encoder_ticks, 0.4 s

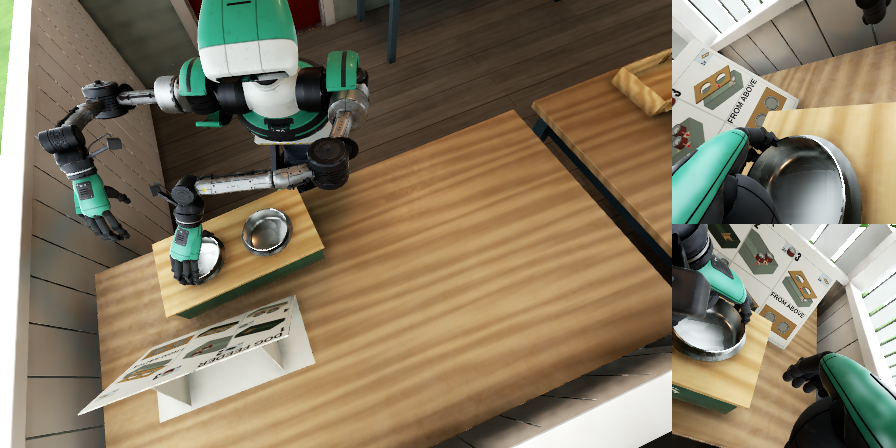R joints 114 89 -71 115 95 -80 13, 481 -354 1018, 0 0 -100, 96 26 0, 91, tips 15 -6 124, 21 99 125, 4 100 126, -12 100 121, -27 96 106. L joints 114 -1 -88 78 64 -76 64, 554 -180 926, 2 1 -100, -94 33 -2, 96, tips 16 22 118, 22 -114 119, 4 -114 122, -13 -108 121, -28 -104 102. Torso joints 146. Base. Camera 824 294 1733, -42 -12 -90, -6 99 -10
3345,3062,1245,3359,3125,1142,2191,91,15,-6,124,21,99,125,4,100,126,-12,100,121,-27,96,106,3342,2032,1044,2941,2777,1184,2778,96,16,22,118,22,-114,119,4,-114,122,-13,-108,121,-28,-104,102,146,0,0,2048

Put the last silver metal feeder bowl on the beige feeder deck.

3345,3062,1245,3358,3125,1142,2191,91,15,-6,124,21,99,125,4,100,126,-12,100,121,-27,100,104,3331,2033,1038,2944,2766,1191,2784,96,13,0,123,19,-90,125,5,-100,124,-12,-101,123,-28,-106,102,146,0,0,2048
